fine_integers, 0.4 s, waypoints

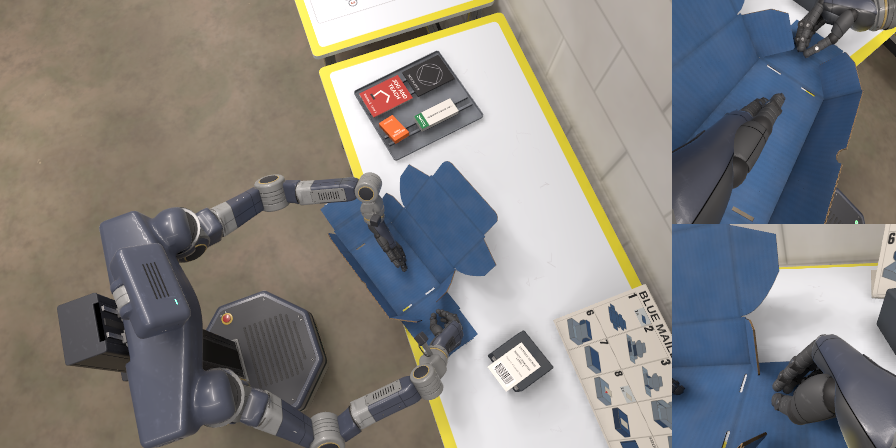R 652 -166 832, -2 71 -70, 100 4 1, 3, tips 13 37 124, 19 52 125, 4 57 126, -12 56 121, -25 59 108. L 526 38 858, -67 -41 -62, -73 51 45, 29, tips 56 -104 74, 27 -143 97, 4 -154 102, -16 -148 91, -40 -123 85. Base. Camera 446 -359 2353, 1 34 -94, 94 -32 -10
65166,-16632,83157,-17092,-17958,-7293,272,1327,3698,12449,1919,5215,12526,442,5723,12567,-1187,5617,12113,-2536,5868,10844,52629,3768,85822,12320,-18667,-308,2938,5554,-10413,7417,2704,-14331,9693,440,-15370,10179,-1631,-14807,9057,-3970,-12315,8488,0,0,0

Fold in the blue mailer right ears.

64106,-16776,82076,-17530,-17668,-7214,286,1317,3734,12406,1932,5219,12568,440,5719,12569,-1468,6104,12300,-2915,6059,11042,53253,4170,84875,12268,-18082,-975,2961,5548,-10415,7421,2710,-14342,9681,454,-15392,10094,-4219,-14089,9533,-3968,-12245,8558,-3,8,3
